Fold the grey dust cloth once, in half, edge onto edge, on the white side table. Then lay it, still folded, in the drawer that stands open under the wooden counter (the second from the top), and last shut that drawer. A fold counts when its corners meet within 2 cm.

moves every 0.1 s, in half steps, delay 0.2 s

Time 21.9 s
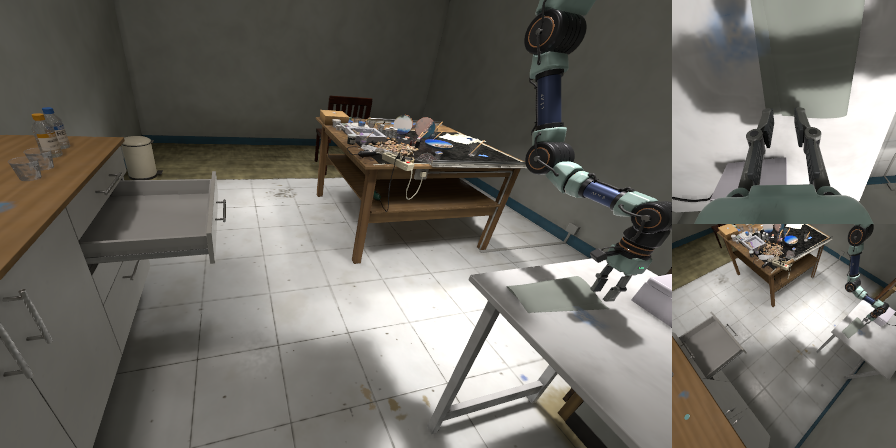C530 R701625410501600497484503599027e674559481

R493472541462500493500
R492472543461500494500
R492470543461500494500
R494472536465500493500
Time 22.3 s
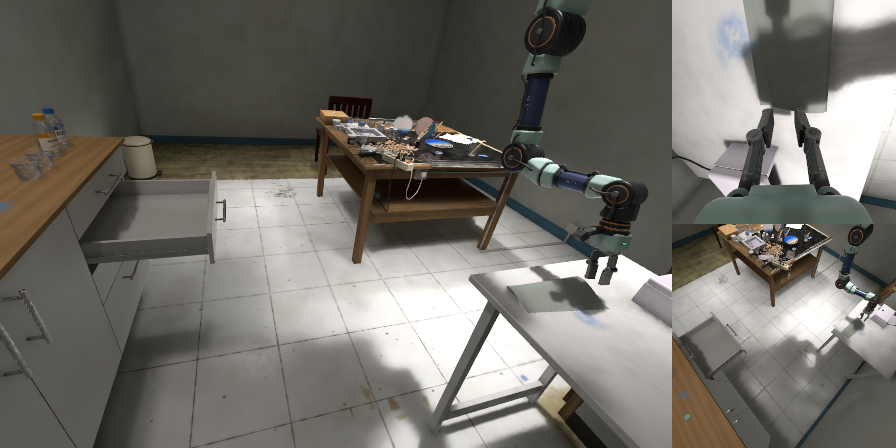C530 R699619418505596471485529594027e667566502

R495482525478500495500
hold
hold
hold
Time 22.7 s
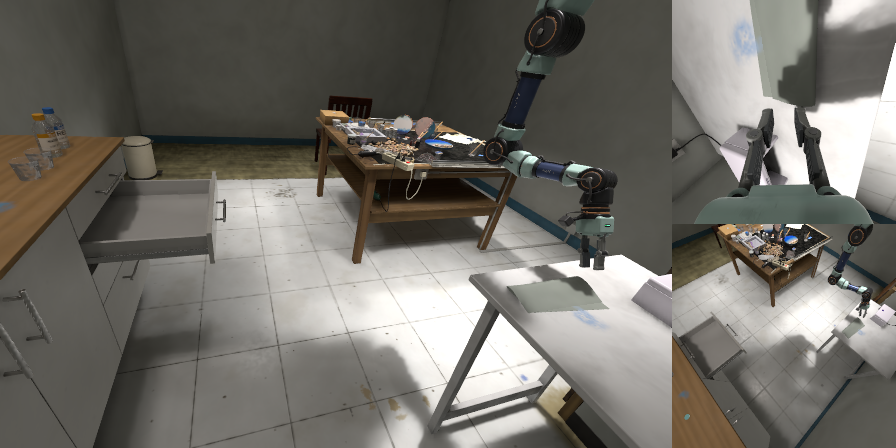C530 R698614425508588453486547587027e660567520

R470508489511498504494
R439516476524494506487
R423518466532492507500
R424518467533492508489
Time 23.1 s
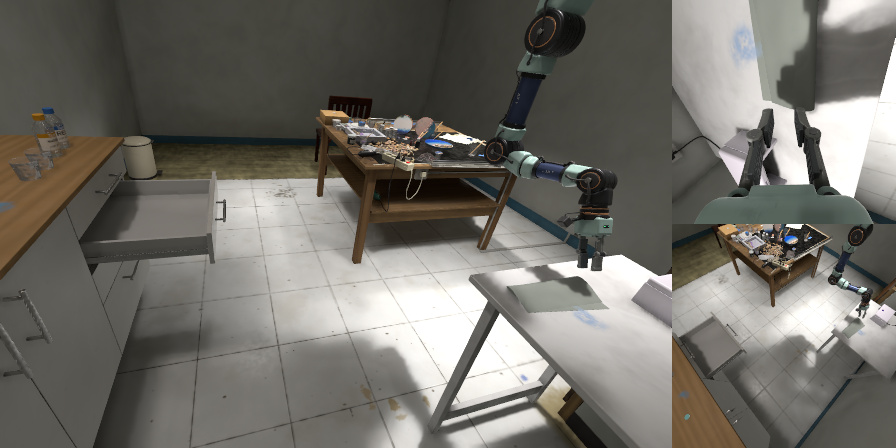C530 R694615424507590458484543589024e660567520

R424518470533494508500
R427518470532494507491
R424518470533494508500
R429518469531494508500
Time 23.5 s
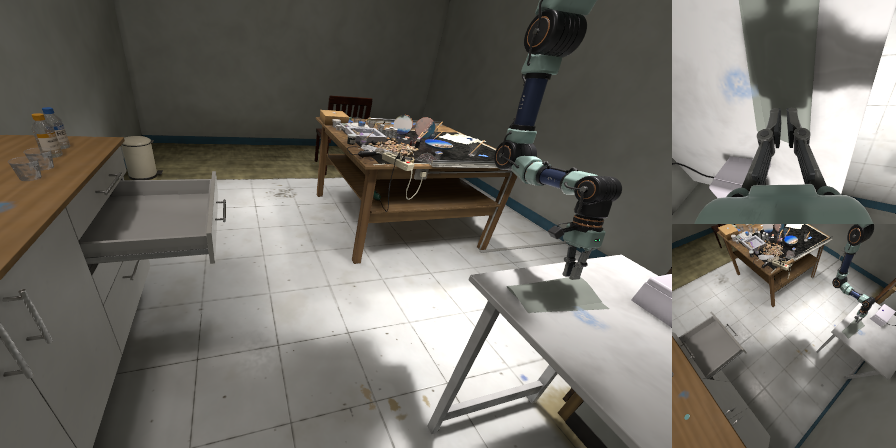C530 R679619417505598480478521595006e663566507

R449524478522496507500
R469530485514498507500
R489538494
R498536494501500502500
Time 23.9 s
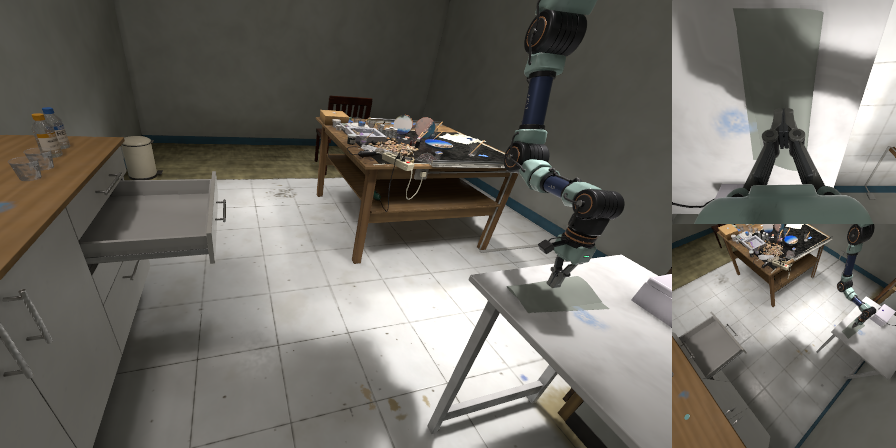C530 R666624412501600498474502597000e663563490

R502524493
R504508489
R505500488
R505500488
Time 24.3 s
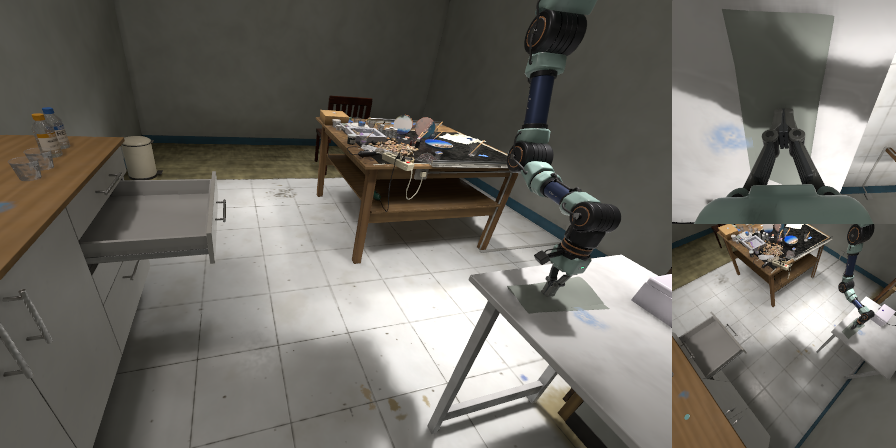C530 R665630410500600500474500596000e663562486

R504500486
R502496487
R502480493
R502464499
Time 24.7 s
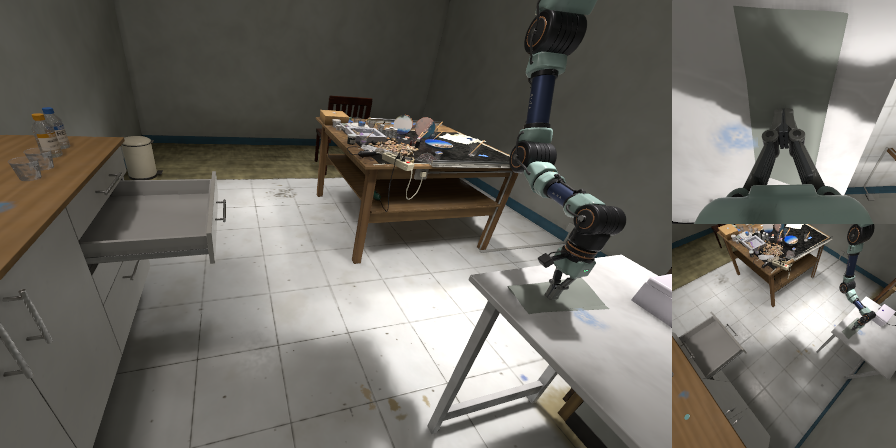C530 R666630407500600500474500597000e663561483

R500458503493500498500
R498462504486500496500
R496472511479500494500
R496476511472500492500
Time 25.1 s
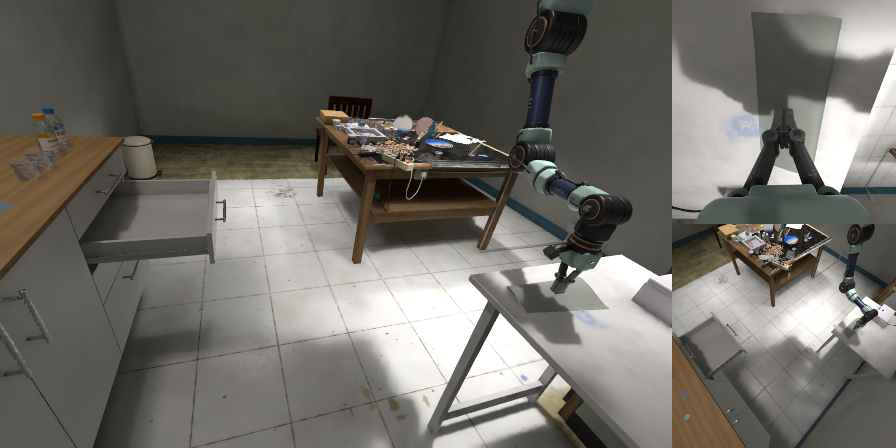C530 R666623407501600496474504596000e663561484

R495478515468500490500
R496478514469500492500
R497486508480500496500
hold
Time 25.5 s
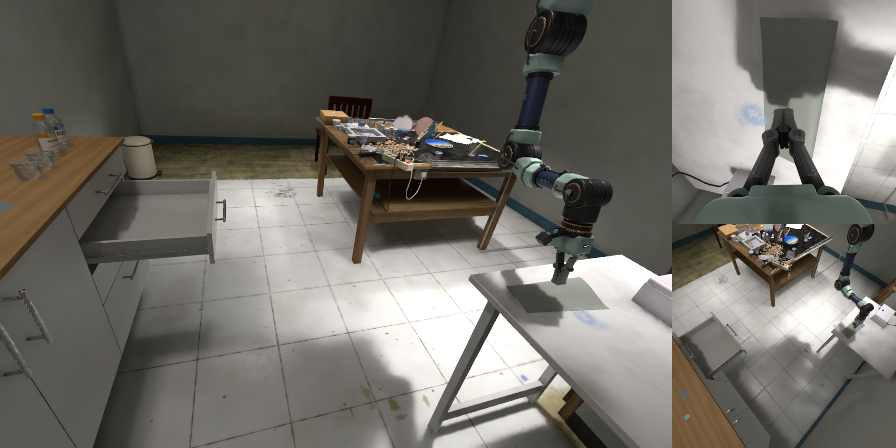C530 R665618409506597477474524594000e662565497

hold
R500500500
R494502502503500500500
R464506507515502503500
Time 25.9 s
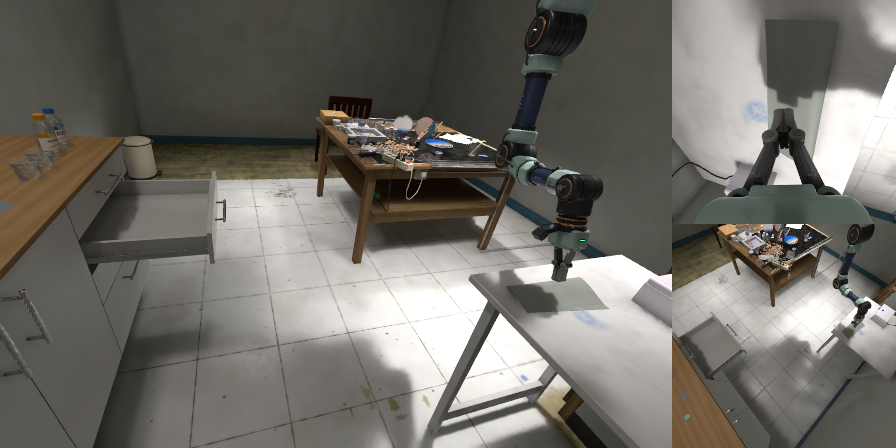C530 R665617410507596471475529592000e662566503

R427512513526504506500
R408514513533504508500
R409516517535504510500
R434522512528502508500
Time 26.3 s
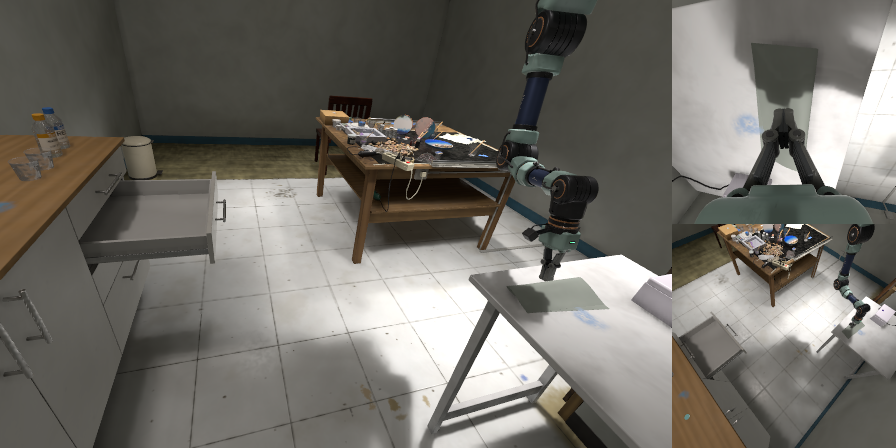C530 R656618412505598483476518595000e660565499

R460532508518502506500
R484538503
R496538501
R502530499
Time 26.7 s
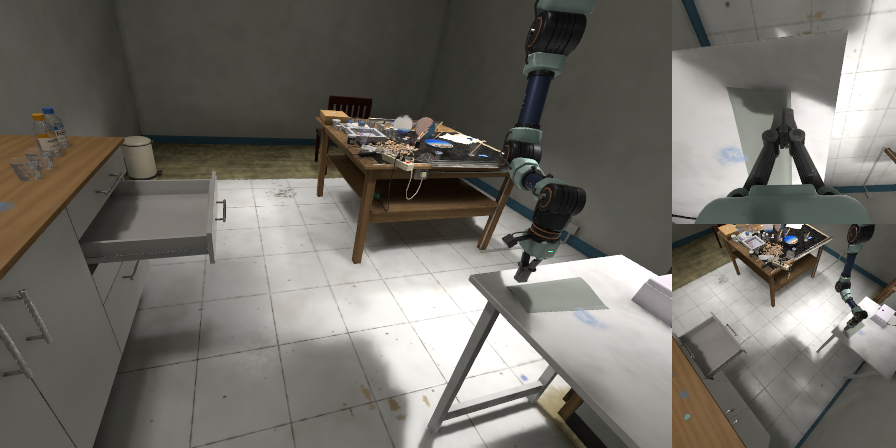C530 R644624414500600500477500597000e657563490

R503520495
R502512493
R502508493
R500506497
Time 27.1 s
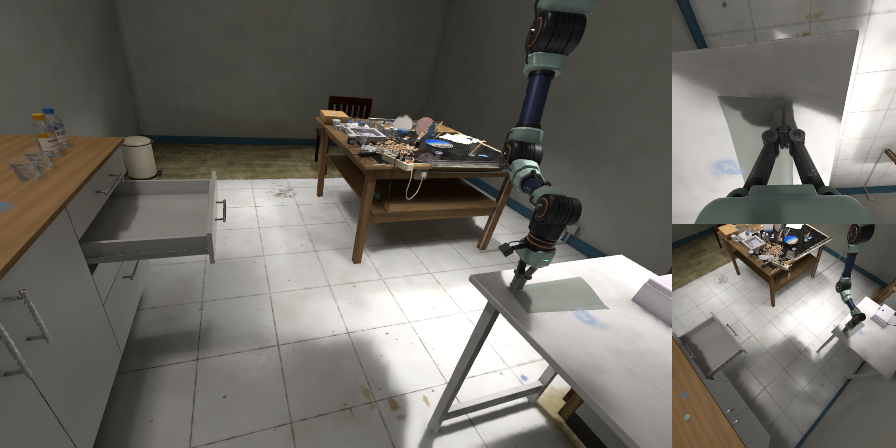C530 R644630413500600500477500597000e657562488

hold
R500502500
R500498500
R500484500
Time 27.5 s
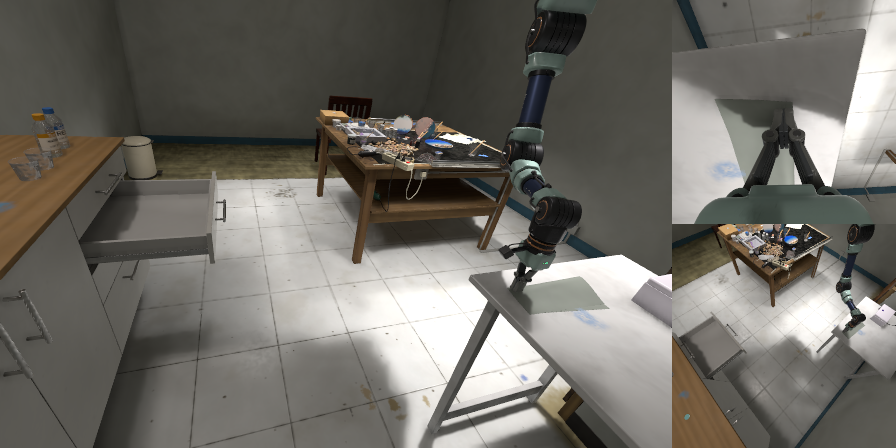C530 R644631413500600500477500597000e657562487

R500468500
R507464499496500498500
R518468500492500497500
R537478503483500496500
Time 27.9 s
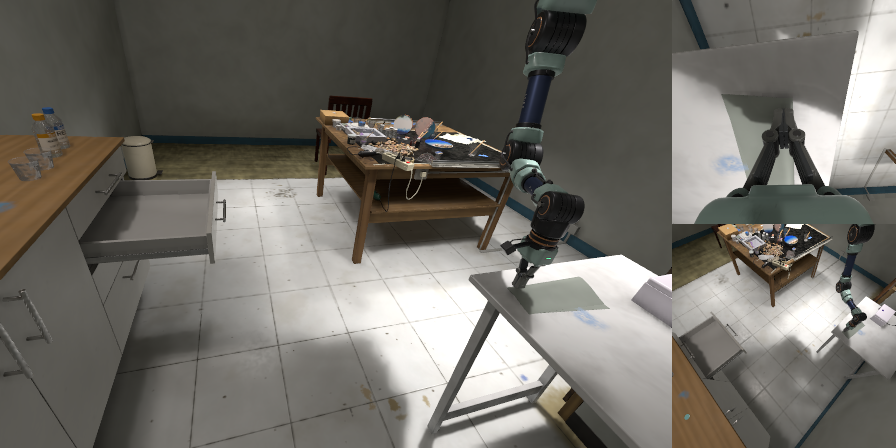C530 R644626413500600499477501597000e657562488

R554484501474500494500
R564490503468500493500
R564490503467500492500
R565488502465500490500
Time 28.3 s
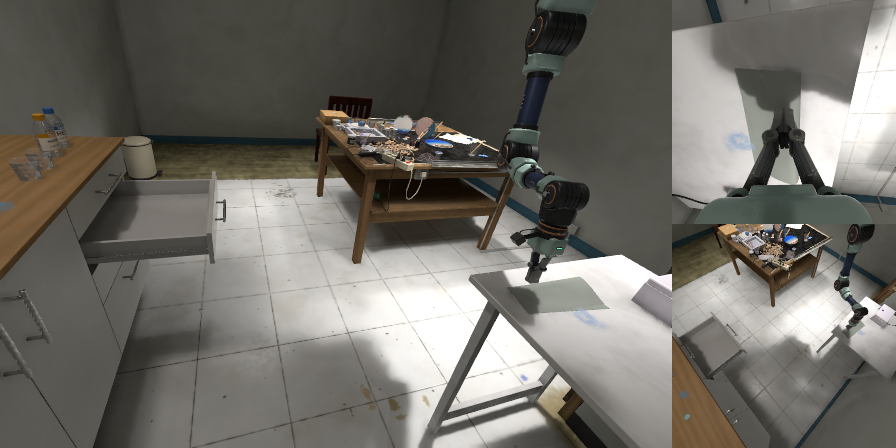C530 R652622413503599485477515596000e659564496

R562488502468500490500
R540492500479500494500
hold
hold
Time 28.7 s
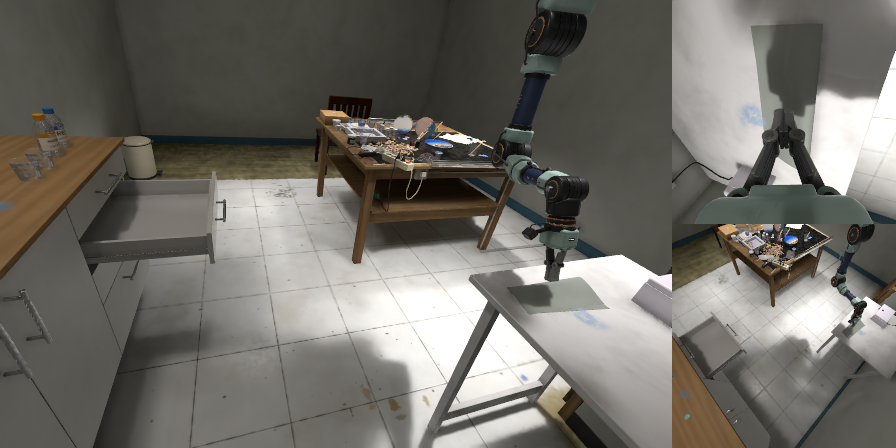C530 R665619413508593464479537591000e661567509

hold
R526524475490496498500
R549546453483492496500
R544554459485492495500
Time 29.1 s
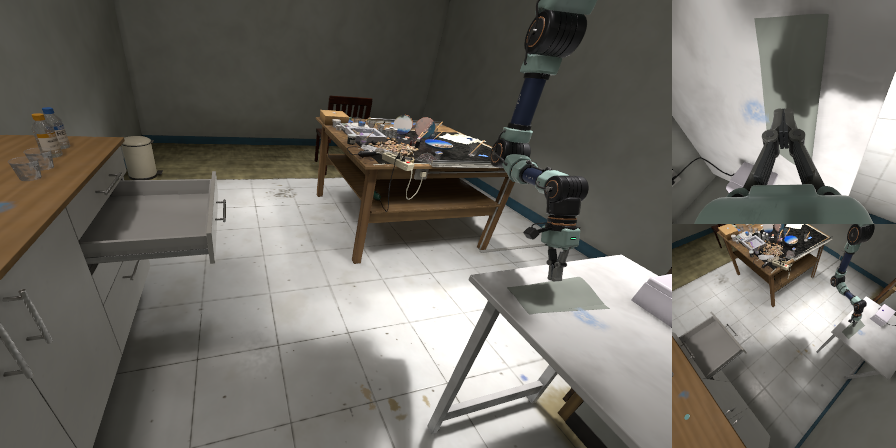C530 R666619413509592462479539590000e662567512

R518548484490496498500
R503534500
R501518504
R493504522
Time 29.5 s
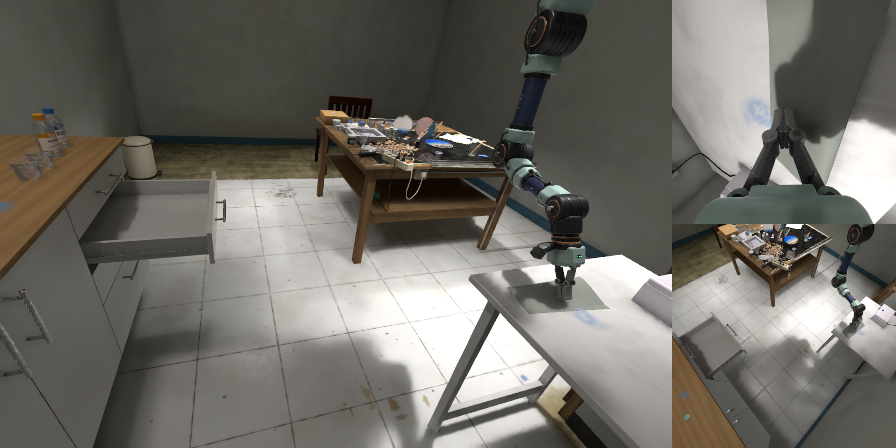C530 R673630406512588454476547585000e662566508

R485502547
R481504564500498500500
R481502564
R479502565500498500500
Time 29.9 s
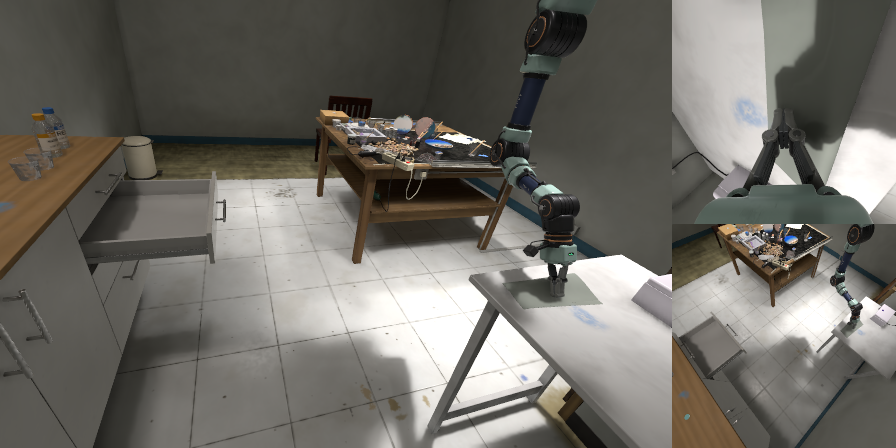C530 R671631412513588454476548585000e662567513

R481504564
R482504562500498500500
R483500560
R489482539
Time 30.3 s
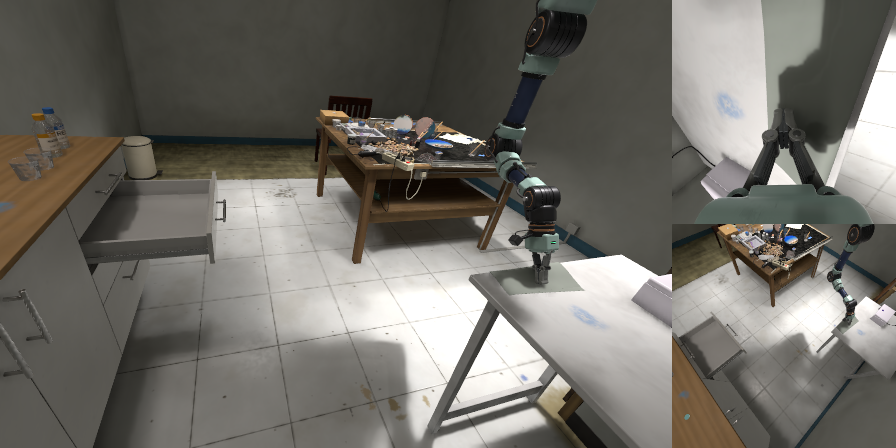C530 R667631425514588454475548584000e662566526

R494464518499500498510
R494466518486498496509
R489480536474498491514
R486490551467500489500
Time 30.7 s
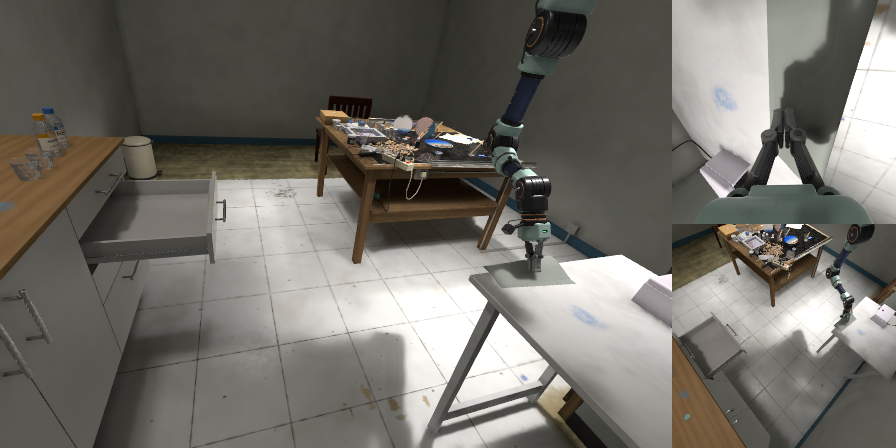C530 R665626432515587452475550583004e663565534

R485488547464502489511
R484490548461500489500
R484490548462500490509
R484490548462502490500
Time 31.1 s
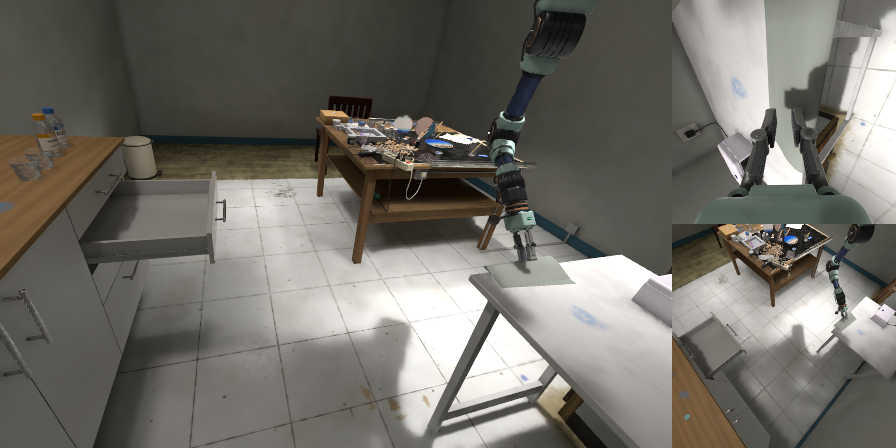C530 R662623442521572434479569569021e671560549

R485492547461502489512
R489510533461502489500
R493530522461500489515
R493544514461500489500
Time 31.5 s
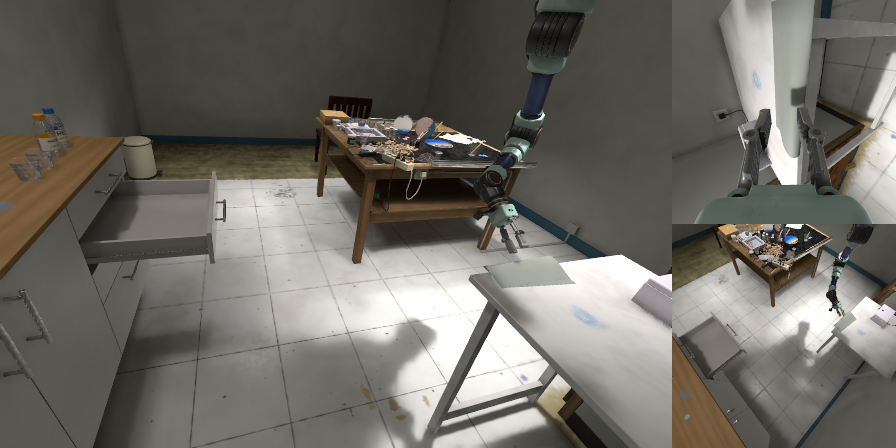C530 R659621452526550418486586548038e690556548

R495546507462500490506
R501534489475500492500
R506520471489500496500
R515512459
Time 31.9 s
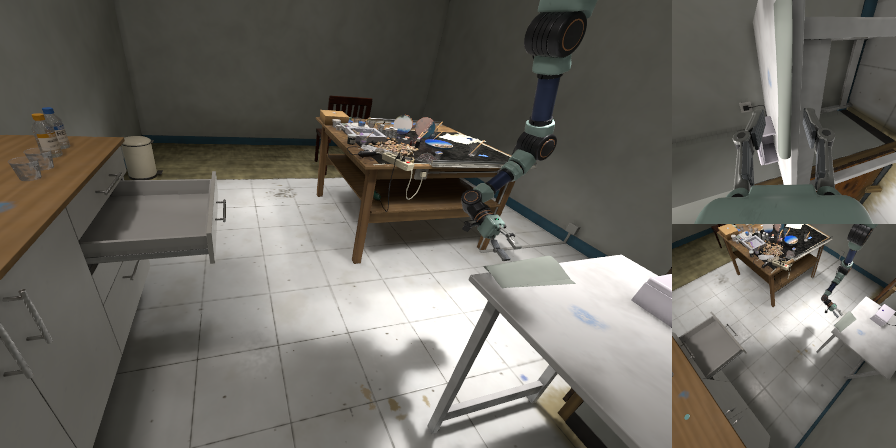C530 R658630454528525407492597524050e693560530

R515508459500500500500
R509502474
R504500489
R502500499
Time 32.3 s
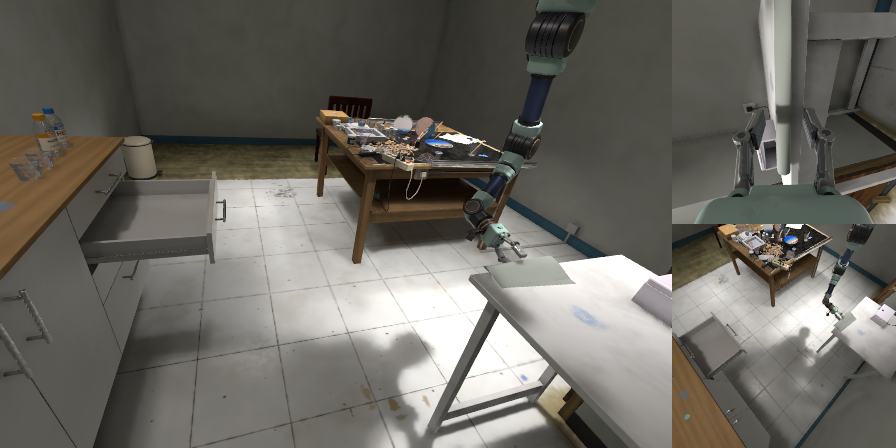C530 R661632446529522407493598521050e683562534

hold
R500500500500500500460
R500500500500500500460
R500500500500500500460
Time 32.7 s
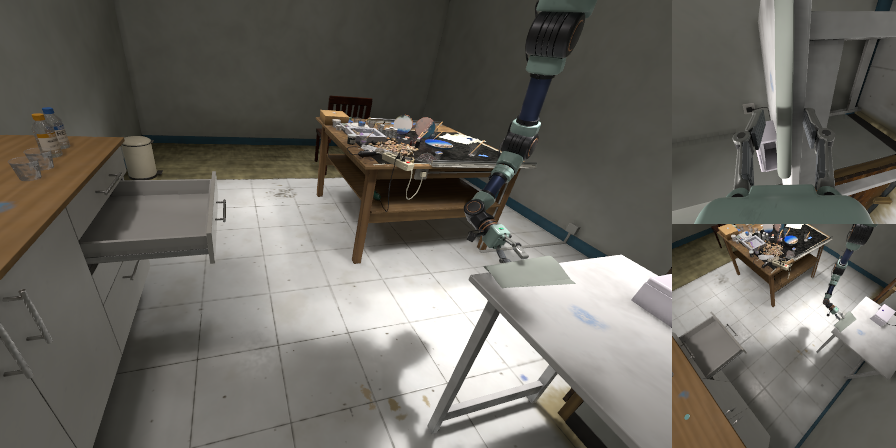C530 R661632445528522407493598521050e681563535

R500500500500500500465
hold
hold
hold
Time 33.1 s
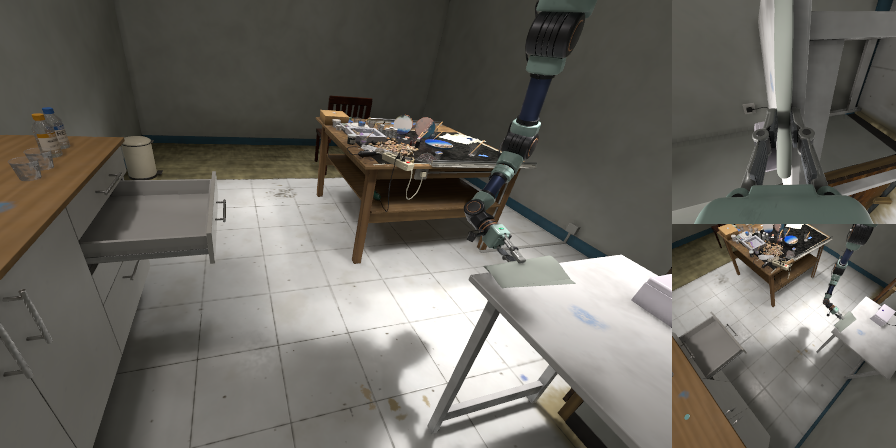C530 R661632445528522407493598521009e681563535

R500500500500500500497
hold
hold
R500500500503500500510
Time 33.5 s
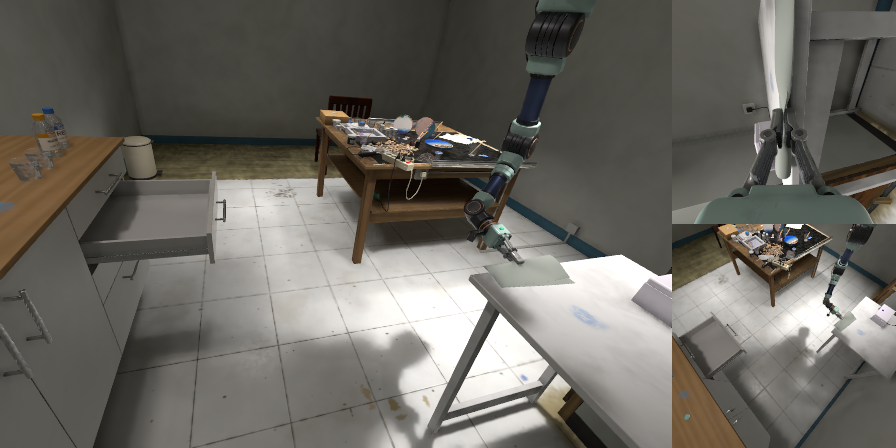C530 R661632445528522407493598521002e681563535

R502494499517500504500
R505486496529498509497
R503478495536500511495
R500478494536500511500
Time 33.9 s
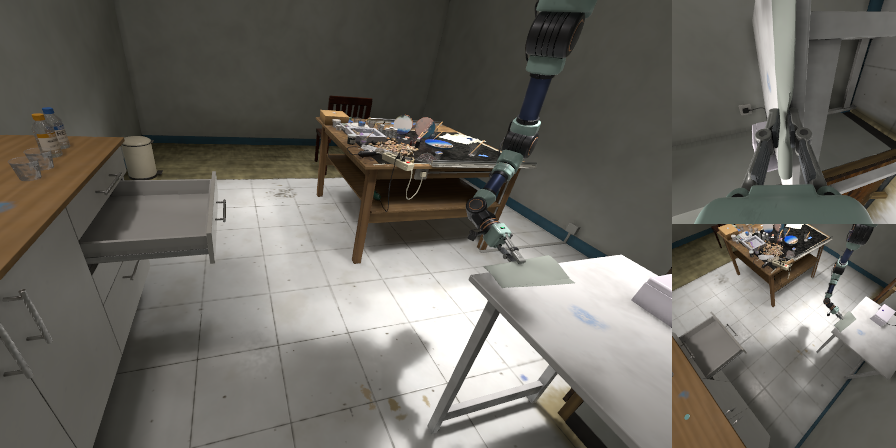C530 R661631445528529409492596528012e682562537

R499480496529500509500
hold
R500498500504502502500
hold
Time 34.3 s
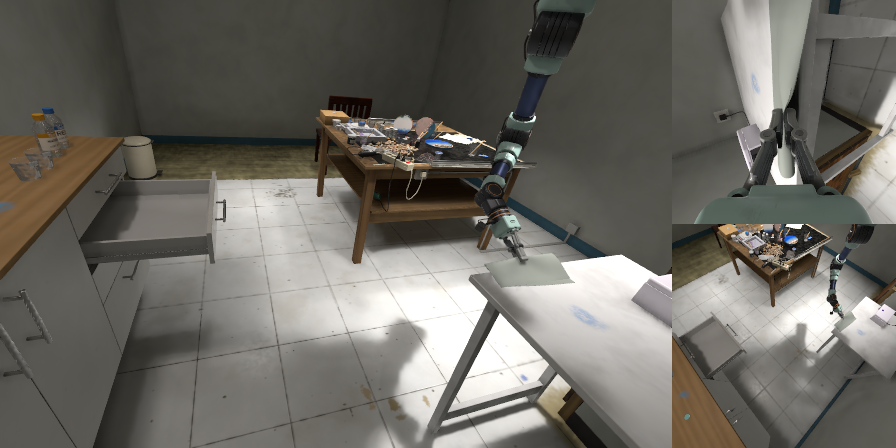C530 R661627444526551418485586548002e681559547

hold
hold
R502494496514500504500
R503486492529498509500
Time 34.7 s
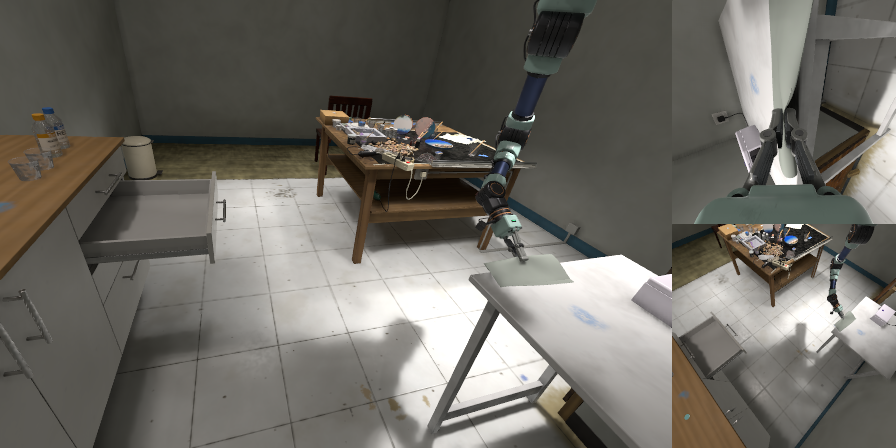C530 R661627444525551418485586549002e681559548

R505478488536498511500
R502478487536500511500
R502478487536502511500
R502478487536502511500
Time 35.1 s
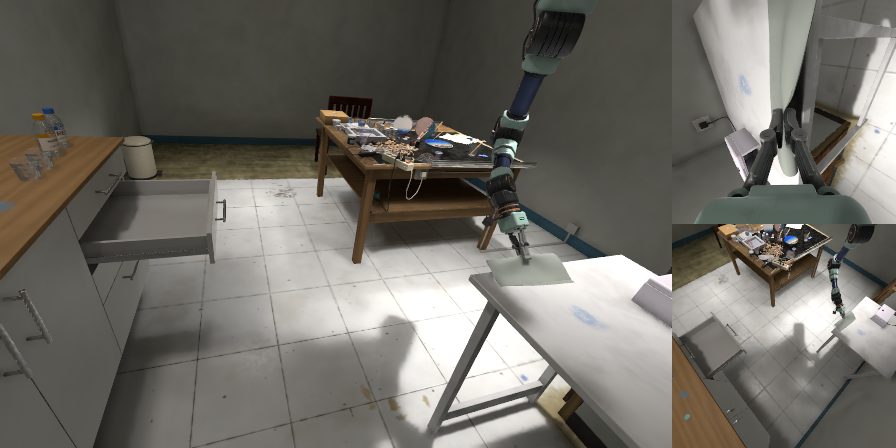C530 R662624442522567430479574564002e676559551

R503472482536500511500
R506466476536500511500
R508460472536500511500
R509458471538500510500
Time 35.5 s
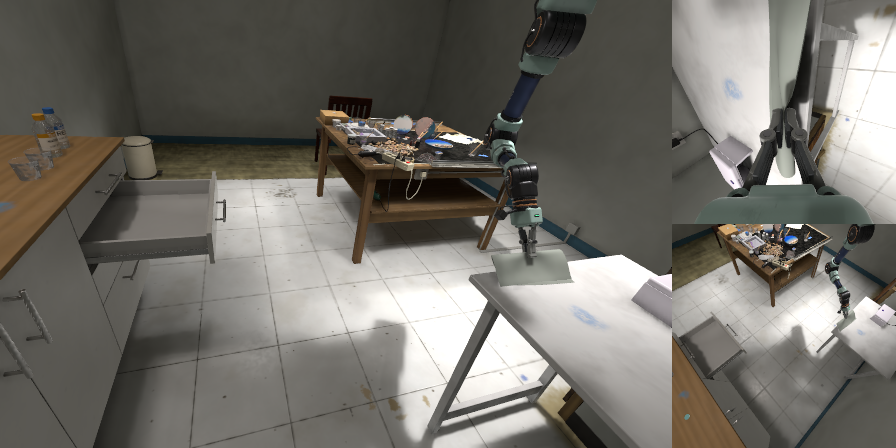C530 R663619439515584449475554580002e667562546

R511452464535500510500
R512446456533500508500
R516444452531500508500
R517442449529500506500
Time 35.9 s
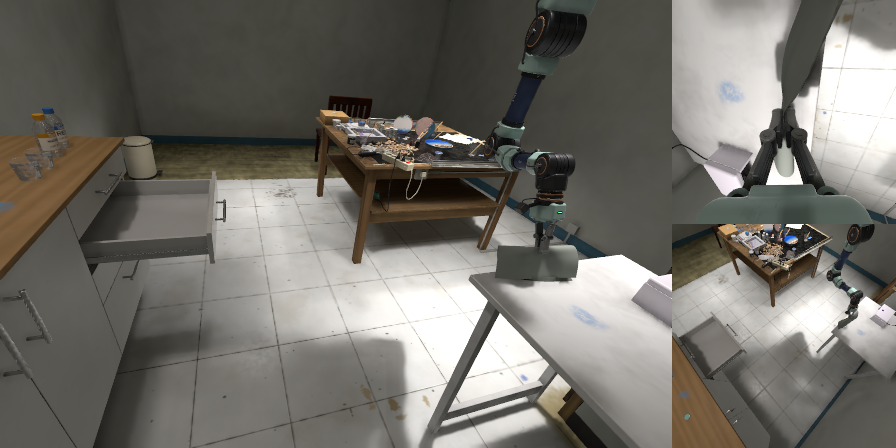C530 R665609433508595470472531591002e662566529

R513462465520498504500
R504484486
hold
hold
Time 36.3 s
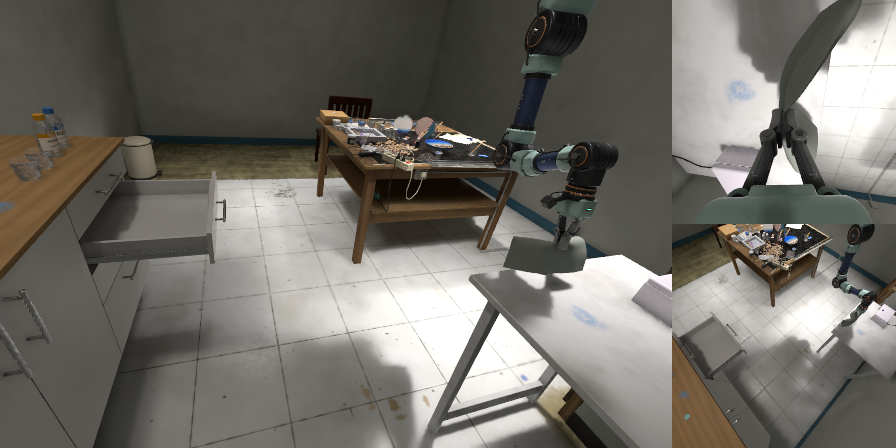C530 R667600424504599485471515595002e662566507

hold
hold
hold
hold
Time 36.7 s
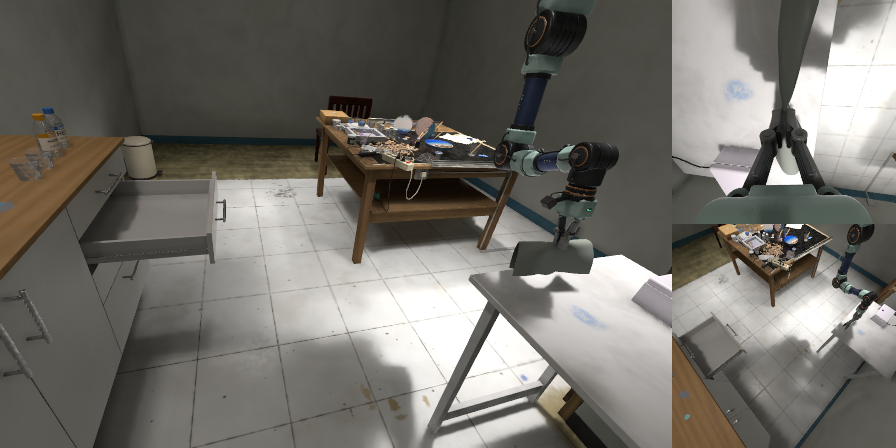C530 R667600425504599486471515595002e662566506

hold
hold
hold
hold
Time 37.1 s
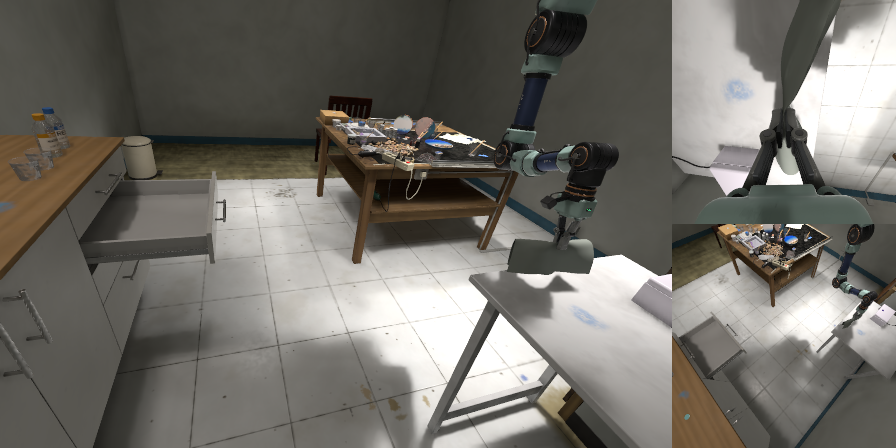C530 R667600425504599486471515594002e662566506

hold
hold
hold
hold
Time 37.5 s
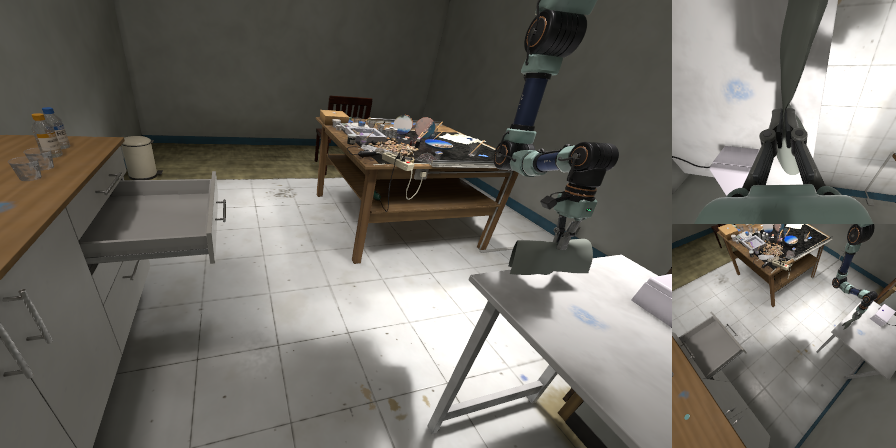C530 R667600425504599486471515594002e662566506

hold
hold
R474494475
R447490453503500500500
